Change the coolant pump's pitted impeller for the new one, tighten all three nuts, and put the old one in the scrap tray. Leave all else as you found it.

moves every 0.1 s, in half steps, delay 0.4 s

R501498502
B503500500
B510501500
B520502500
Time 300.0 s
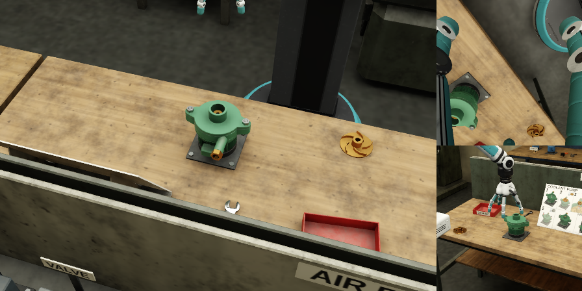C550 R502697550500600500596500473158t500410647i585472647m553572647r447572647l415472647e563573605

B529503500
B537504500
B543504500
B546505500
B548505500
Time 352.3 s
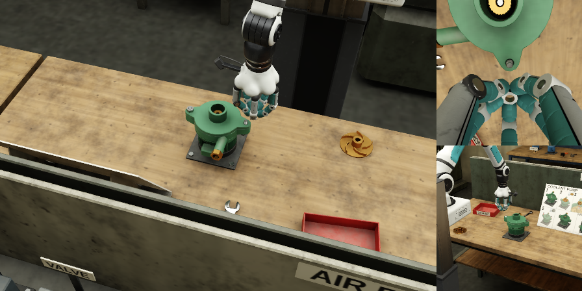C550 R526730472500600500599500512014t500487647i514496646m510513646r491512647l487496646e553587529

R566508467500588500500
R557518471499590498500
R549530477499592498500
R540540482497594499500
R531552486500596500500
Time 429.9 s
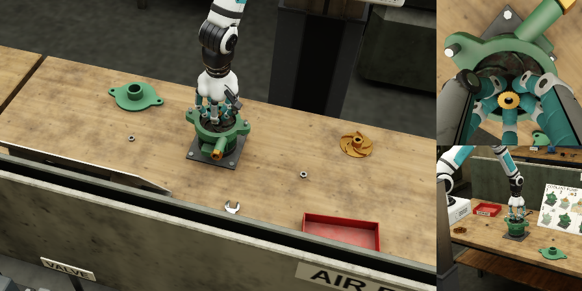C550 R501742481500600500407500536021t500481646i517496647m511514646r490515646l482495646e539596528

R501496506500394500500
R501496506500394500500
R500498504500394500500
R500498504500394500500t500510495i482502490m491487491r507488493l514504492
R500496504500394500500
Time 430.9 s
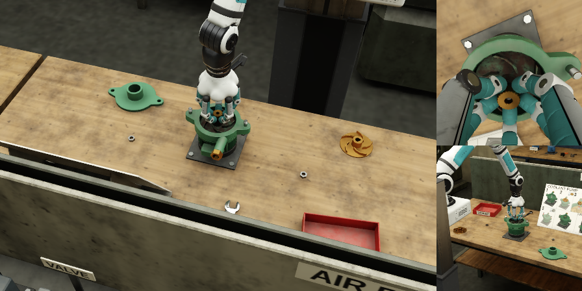C550 R502741481500600500505500400021t500482646i517496647m510514646r490516646l482495646e539596528

R499496503500394500500
R499496503500394500500
R499496503500394500500
R499496503500394500500
R501498502498392501500
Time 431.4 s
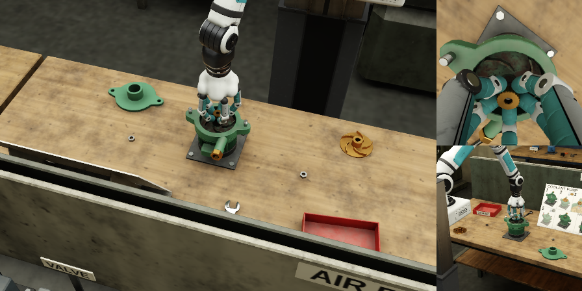C550 R502741481500600500587500450021t500482646i517496647m510514646r489515646l481494646e539596528

R501498502498394501500i483501491m493487492
R501496502500422500500
R501498502500464500500
hold
hold
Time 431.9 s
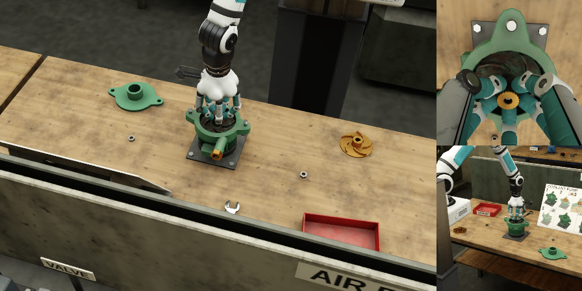C550 R502741481500600500589500546021t500481647i516495647m510514646r489515646l481494646e539596528

R501496502500502500500t500508496i488501494m494492495r505492495l511503495
R501496502500504500500t500502499i496500499m498498499r502498499l503501499
R501498502500508500500t500499500i501500500m500501500r500501500l499500500
R501498502500518500500
R501498502500552500500i500500499m500500499r499500499
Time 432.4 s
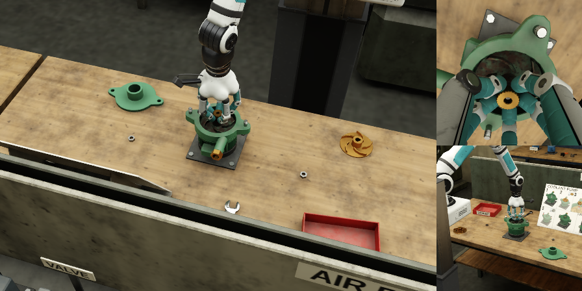C550 R502741481500600500574500567021t500481647i516495647m511514646r489515646l481494646e539596528

R500498500500588500500t500499499i500500499m501500499r499500499l499499499
R500498500500604500500t500497500i503499500m502503500r497502500l497498500
R499498503500606500500t500495500i507498499m503505500r496505500l495498500
R499498503500606500500m503505500l497499500
R501498502500606500500t500498500i504499500r499502501
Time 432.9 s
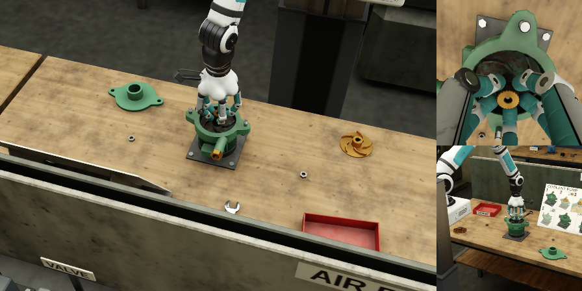C550 R502741481500600500590500543024t500479647i518494647m512515646r489517646l479494647e539596528

R501498502500606500500m501501501r500500501
R501498502500606500500i500500501
R501498502500606500500i499500500
R501500502500606500500
R499500503500606500500
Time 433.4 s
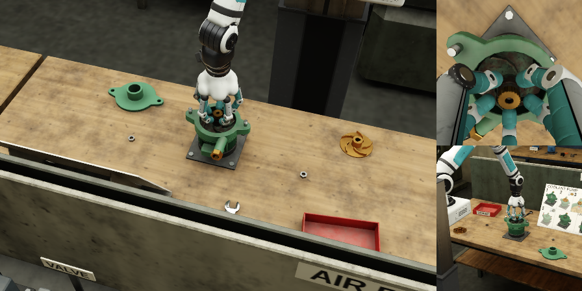C550 R502741481500600500585500447036t500474647i525492646m515520646r485521646l476492646e539596528

R499498503500606500500
R501498502500606500500
R501498502500606500500
R501498502500606500500
R501498502500606500500
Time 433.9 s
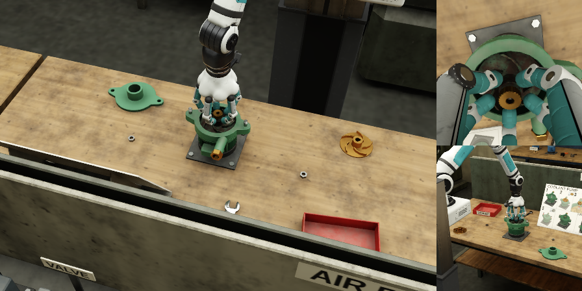C550 R501741481500600500502500400035t500474647i524492647m515520647r485520647l476492646e539596528

R501498502498606501500
R501498502498606501500
R501498502500606500500
R499500503500606500500
R499500503500606500500
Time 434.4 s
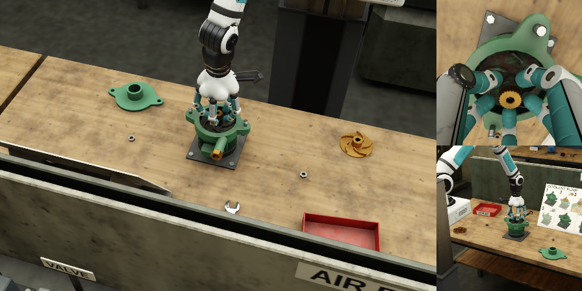C550 R502741481500600501417500444035t500474647i524492647m515520647r485520647l476492646e539596528

R499498503500606500500
R501498502498606501500
R501498502498606501500
R501498502500606500500
R501498502500606500500
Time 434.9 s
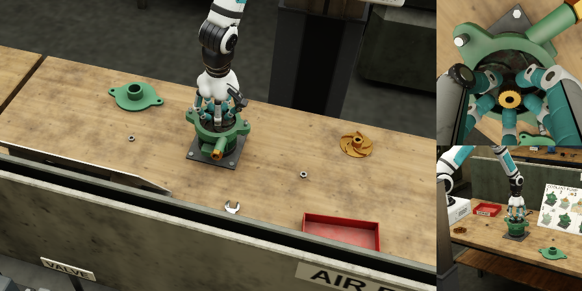C550 R501741481500600501408500539035t500474647i524492647m515520647r485520647l476492646e539596528

R501498502500606500500
R501496502500606500500
R498498501500606500500
R499498503500578500500
R501498502500536500500
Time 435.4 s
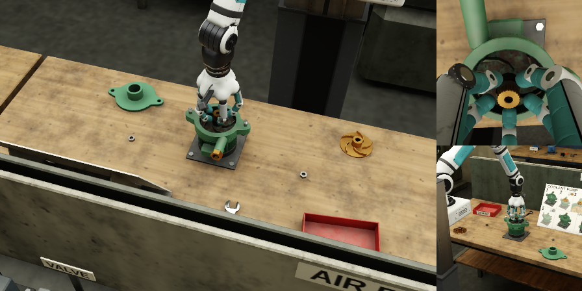C550 R502741481500600500483500599035t500474647i524492647m515520647r485520647l476492646e539596528

hold
hold
Rt500501500m499500500
R499500503500498500500t500504500i496501500m497497500r502497500l503501500
R499500503500496500500t500506500i495502500m496496500r503496500l504501500
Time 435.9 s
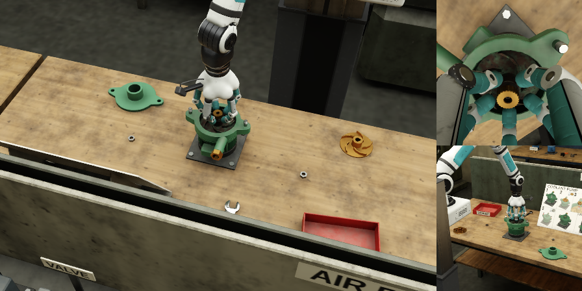C550 R501741481501600500547500588035t500474647i524492647m515520647r485520647l476492646e539596528

R501498502498494501500t500506500i495502500m497495500r503496500l504501500
R501498502498494501500t500506500i495502500m497495500r503495500l505501500
R501498502500494500500t500502500i495502500m497495500r503495500l505502500
R501498502500486500500t500500499i494502499m498497499r501499499l500500499
R501500502500450500500t500504498i497501498m497497498r503496498l503501498
R501500502500414500500t500509496i492502495m494492494r506492494l509503495
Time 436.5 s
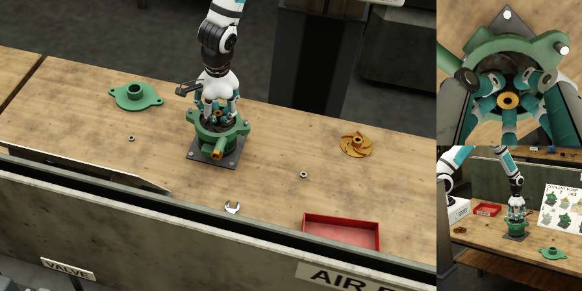C550 R501741481500600500545500589026t500480647i520494647m512517647r488517647l479493647e539596528

R501498502500398500500t500513494i487503492m492488492r509488492l514505493
R502498504500394500500t500514494i484504492m491486491r511486491l516506492
R502496504500394500500l515506492
R502496504500394500500i485504491
R502498504500394500500t500513493i484504491m491486491
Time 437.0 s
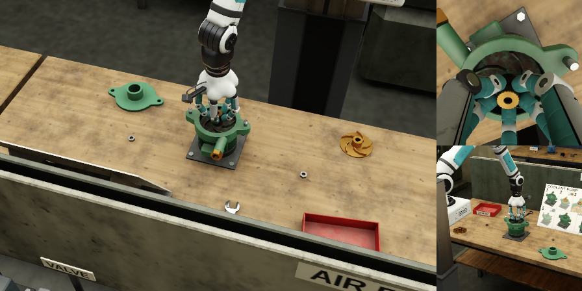C550 R501741481500600500509500600022t500481647i517495647m510515647r488515647l481493646e539596528

R502498504500394500500
R500498504500394500500
R500498504500394500500
R500498504502394499500
R500498504502392499500
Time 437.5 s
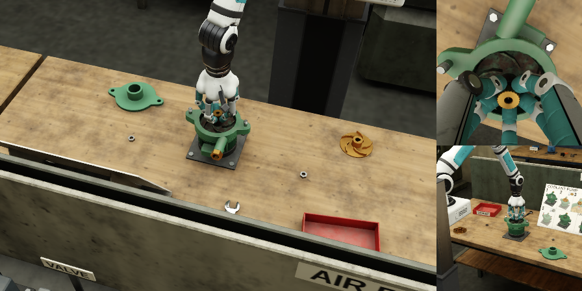C550 R501741481500600500422500562020t500482648i517495647m510514647r489515647l482494646e539596528

R500498504500392500500
R500498504500394500500
R500498504500394500500
R500498504500394500500i484503491m492485491r509486491l513506493
R500498504500394500500
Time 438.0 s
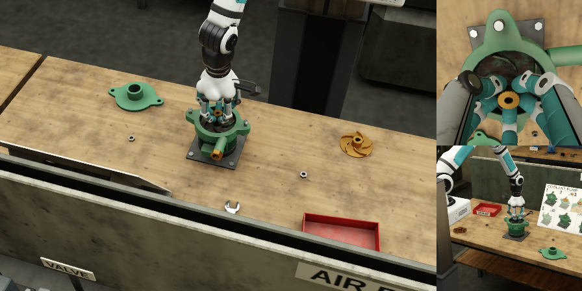C550 R502741480500600500405500468020t500482647i517495647m510514647r490515647l482494646e539596528

R500498504500394500500
R500498504500394500500
R500498504500394500500
R499498503500394500500
R497498504500394500500r508485491l514504492
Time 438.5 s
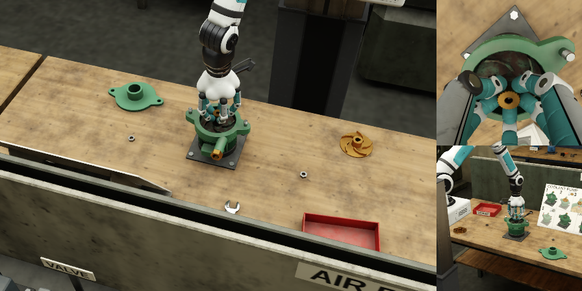C550 R502741481500600500476500403021t500482647i517495647m510514647r490515647l482494646e539596528

R497498504500394500500
R499498503500394500500
R499498503498394501500
R499498503498394501500
R499498503500394500500
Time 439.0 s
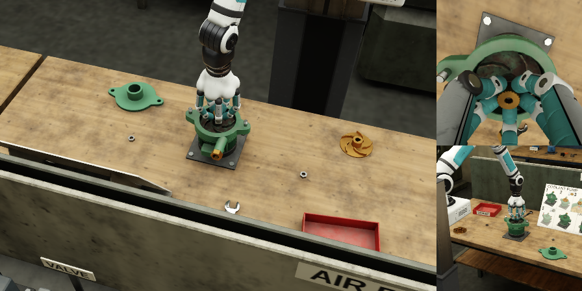C550 R502741481500600500568500427021t500482647i517495647m510514647r489516647l482494646e539596528

R499498503500394500500
R499496503500394500500
R499496503500422500500
R501498502500464500500
hold
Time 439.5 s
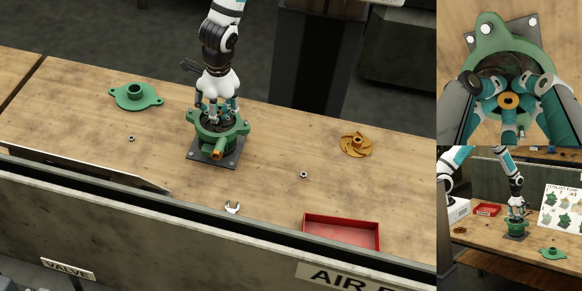C550 R502741481500600500598500518021t500482647i517495646m510514647r489515647l482494646e539596528

hold
R499498503500502500500t500509495i489502494m494490494r507490494l510504495
R499498503500504500500t500503499i497501499m498497499r502497499l503501499
R501496502500508500500t500499500i501500500m501500500r499500500l499500500
R501498502500518500500m501500500
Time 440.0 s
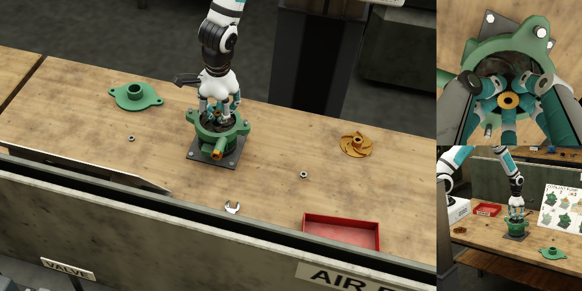C550 R501741481500600500574500567021t500482647i516495646m510514647r489515647l481493646e539596528

R500498500500552500500t500500499i501500499m501500499r500500499
R500498500500588500500t500500499m500501499r499501499l500500499
R501498502500604500500t500497500i503499500m501503500r498503500l497499500
R501498502500606500500t500493500i507498500m504506500r496505500l494498500
R499498503500606500500t500495499i505498500r498504499
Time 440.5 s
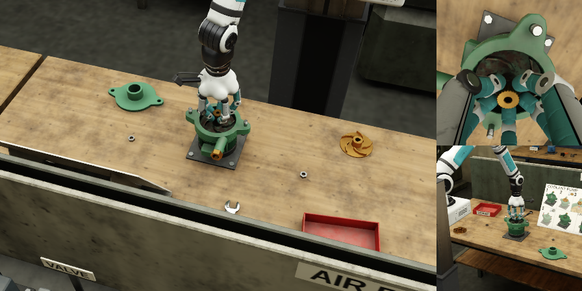C550 R501741481500600500579500561024t500480648i518494647m511515647r488516648l480493647e539596528

R499498503501606502500t500498499m502503499r499502499l497499500
R501498502501606502500m500501500l500500501
R503498501500606500500l501500500
R501498502500606500500
R501498502500606500500
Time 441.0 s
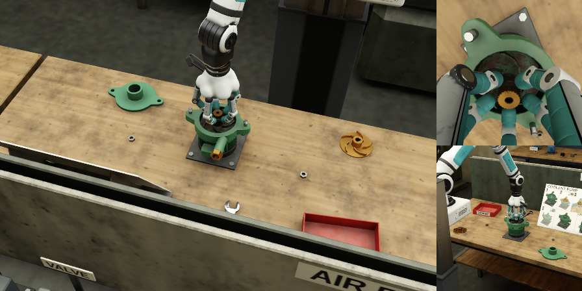C550 R501741481500600500597499475035t500474647i523493646m515520647r485520647l475492646e539596528

R501500502500606500500
R501500502500606500500
R501498502498606501500
R501498502498606501500
R500498504500606500500
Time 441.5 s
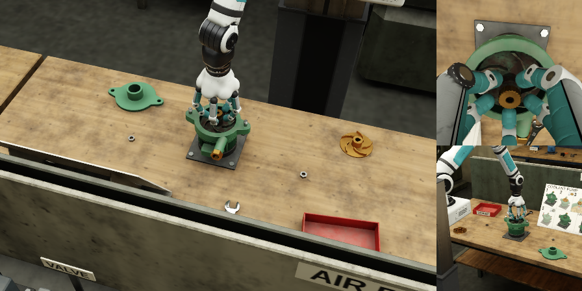C550 R502741481500600500531500405036t500474646i524492646m515521647r485521646l475492647e539596528

R499498503500606500500
R501498502500606500500
R501498502500606500500
R501498502500606500500
R499498503500606500500
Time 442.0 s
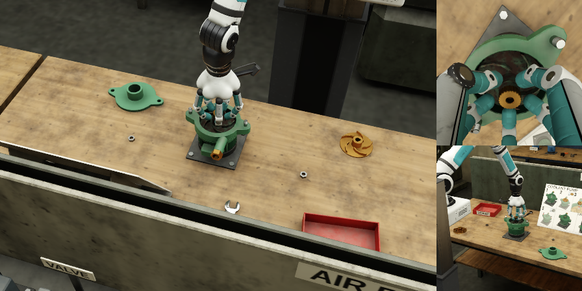C550 R502741481500600500437500422036t500474646i524492646m515521647r485521646l475492647e539596528

R499500503498606501500
R501500502498606501500
R501498502500606500500
R501498502500606500500
R499500503500606500500
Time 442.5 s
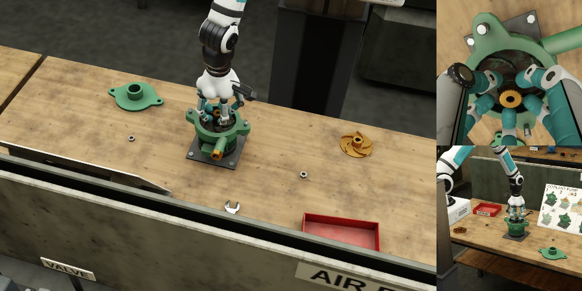C550 R502741481500600501401500510036t500474646i524492646m515521647r485521646l475492647e539596528

R501498502500606500500
R501498502500606500500
R501498502498606501500
R501498502498606501500
R500498500500578500500
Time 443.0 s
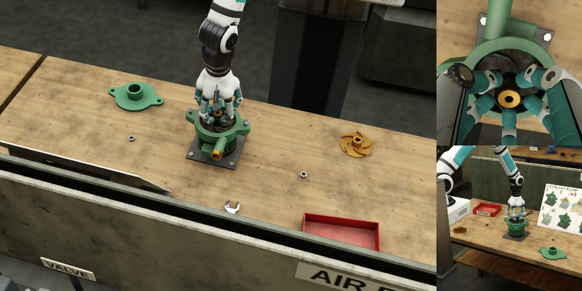C550 R502741481500600501455500589036t500474646i524492646m515521647r485521646l475492647e539596528

R501498502500536500500
hold
R499498503
Rm500499499
R501500502500498500500t500503500i497501500m498496499r502498500l503501500
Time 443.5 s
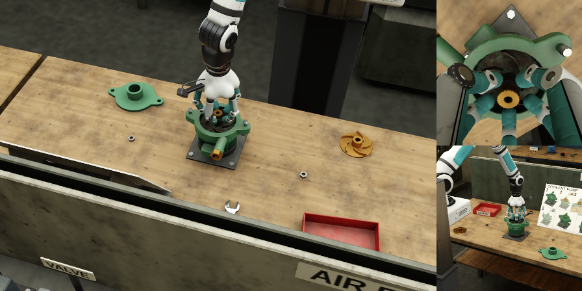C550 R502741481500600500544500590036t500474646i524492646m515521647r485521646l475492647e539596528

R501498502500496500500t500504500i496501500m497496500r503497500l505502500
R501498502500496500500t500504500i496501500
R501498502500496500500t500504500i495501500m497496500r502496500l505502500
R501498502500494500500t500504500i495501500m497496500r502496500l505502500
R499498503500492500500t500504500i495502500m497496500r502496500l501500500
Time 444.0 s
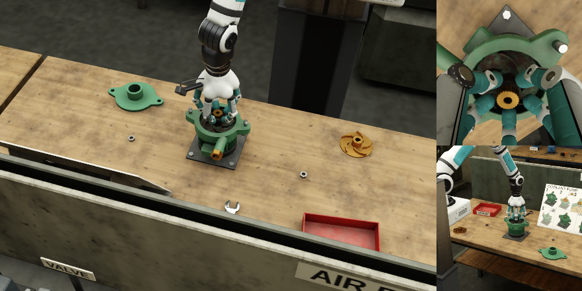C550 R501741481500600500547500588034t500475646i524493646m514520646r485520646l476492647e539596528

R500498504500466500500t500499500i499500500m500499500r503496500l500500499
R502500504500426500500t500503498i495502497m497495497r503497498l507502497
R501500502500402500500t500508496i490503494m494491494r507493495l513505494
R501498502500394500500t500513494i484504491m492488492r509489492l517507491
R501498502500394500500m492488492
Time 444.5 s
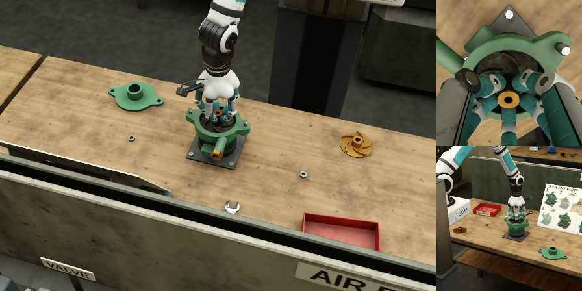C550 R501741481500600500542500591023t500480647i518494647m511515647r488516647l480493648e539596528

R502498504500394500500
R502496504500394500500l516505491
R502496504500394500500
R502496504500394500500
R502496504500394500500
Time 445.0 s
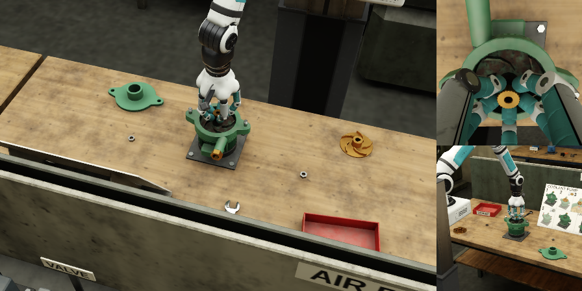C550 R501741481500600500459500591021t500481646i518495646m510514646r490514646l482494647e539596528

R502496504500394500500
R503496505500392500500i484502491m492487491r507489492l515505492
R503496505502392499500
R502496504502394499500
R502496504500394500500
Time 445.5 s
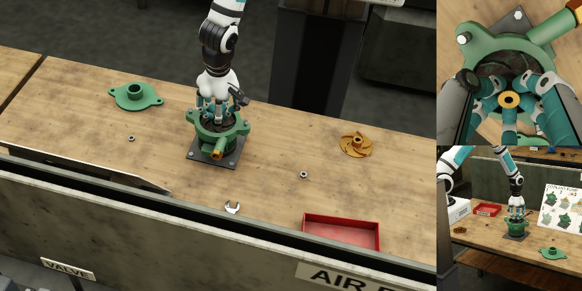C550 R501741481500600500401500515021t500481646i518495647m510514646r490515646l482494647e539596528

R500496504500394500500
R500496504500394500500
R500496504500394500500
R500498504500394500500
R500498504500394500500
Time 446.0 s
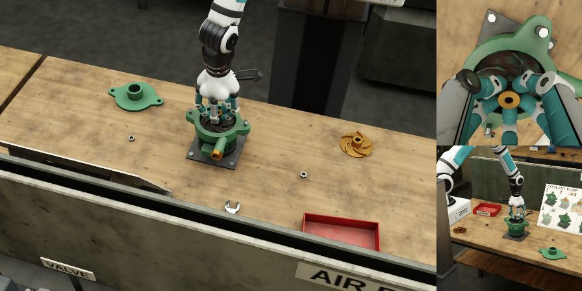C550 R502741481500600500434500425021t500481646i518495646m510515646r490515646l482495647e539596528

R500496504500394500500m492486492r507488493l516503492
R500496504500394500500
R500496504500394500500
R499496503500394500500
R499496503500394500500
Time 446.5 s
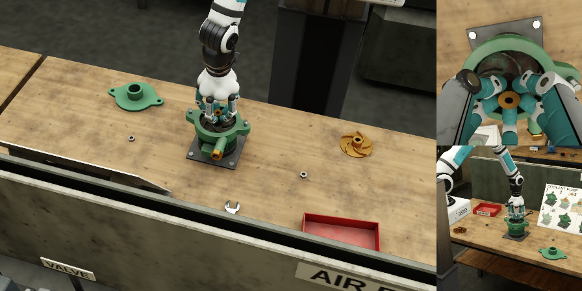C550 R502741481500600500527500404021t500482646i517495646m510515646r490515646l482495647e539596528

R499496503500394500500
R499496503500394500500i484501492
R499498503500394500500
R499498503498394501500
R499496503498406501500
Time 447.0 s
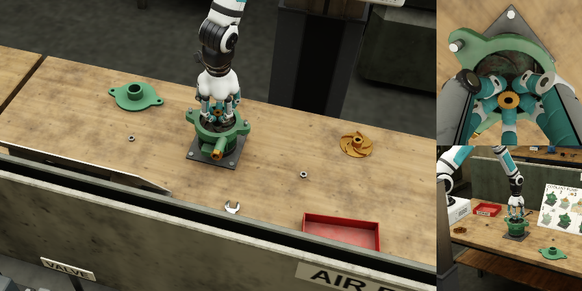C550 R502741481500600500596500470021t500481646i517495646m510515646r489515646l482494647e539596528

R499496503500446500500
hold
hold
R501498502500502500500t500510495i486501493m494488493r507490494l514504492
R501498502500504500500t500504498i493500497m497494497r503495497l507502497
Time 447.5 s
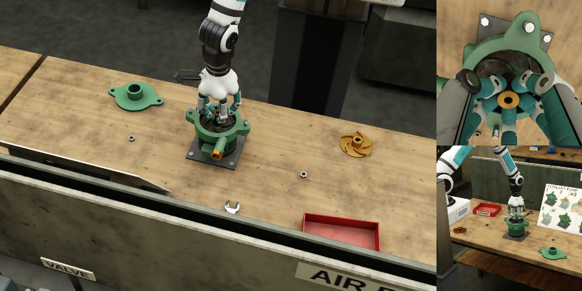C550 R502741481500600500579500561021t500481647i517495646m510514646r489515646l482494647e539595528

R501498502500508500500t500499500i500501500m499500500r499500500l500500501
R499498503500520500500i501500500m500501500l499500500
R499498503500552500500r499501500
R501498502500586500500t500500499i501500499m500501499l500499499
R501498502500604500500t500498499i502499499m501502499r499501499l499499499
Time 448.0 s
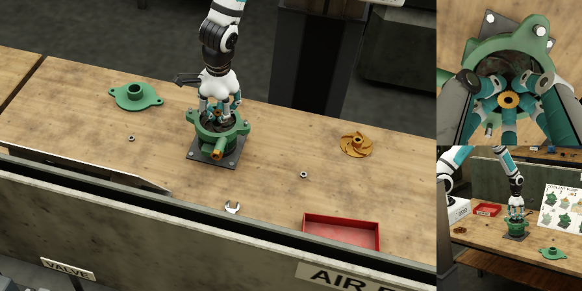C550 R502741481500600500575500566021t500481647i517494647m510514646r489515646l482494647e539596528

R501498502500606500500t500494500i505498500m504505500r497504500l495497499
R500500500500606500500t500495500m504505500l495498499
R500500500500606500500t500498501l497499500
R501498502500606500500i502499500m502501500
R502498504500606500500
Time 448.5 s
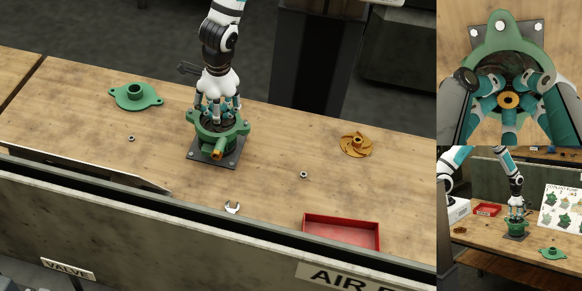C550 R502741481500600500599500514026t500479646i519494646m511516646r488517646l479493647e539595528

R501498502500606500500
R499498503500606500500l501500500
R499498503500606500500t500500499
R501498502500606500500
R501498502500606500500
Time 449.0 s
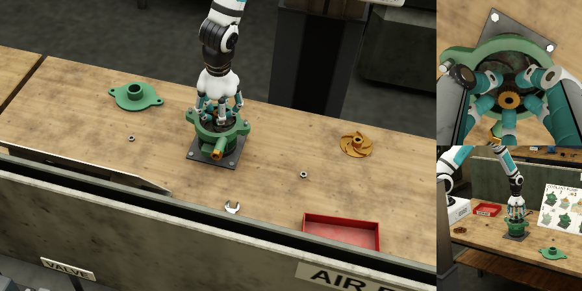C550 R502741481500600500566500425035t500475647i524492646m515521646r485521646l475492647e539596528

R501500502500606500500
R501500502500606500500
R501498502500606500500
R499498503498606501500
R499498503498606501500
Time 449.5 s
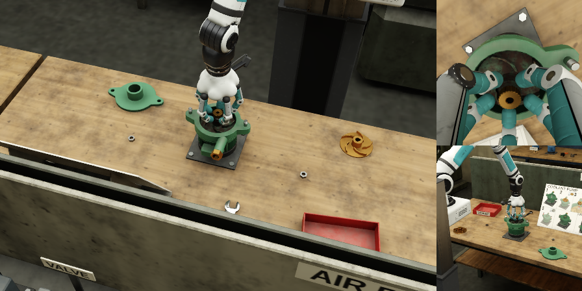C550 R502741481500600500473500404035t500475646i524492646m515521646r485521646l476492647e539596528

R501496502500606500500
R501496502500606500500
R501498502500606500500
R499498503500606500500
R499498503500606500500
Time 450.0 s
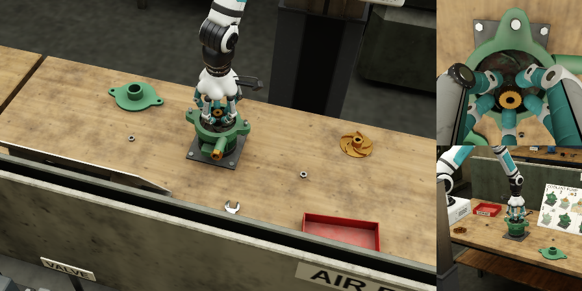C550 R502741481500600500404500471035t500475646i524492646m515521646r485521646l476492647e539596528

R501498502498606501500
R500500500498606501500
R500498500500606500500
R501498502500606500500
R501498502500606500500
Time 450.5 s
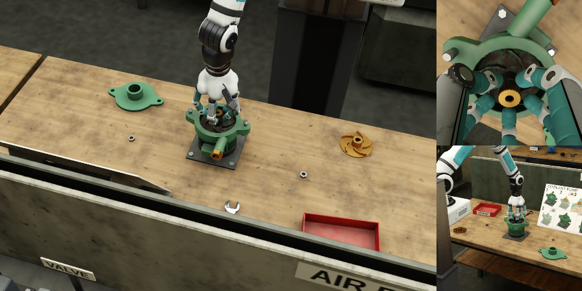C550 R502740481500600501424500565035t500475646i524492646m515521646r485521646l476492647e539596528

R501498502500606500500
R501498502500578500500
R501498502500536500500
hold
hold
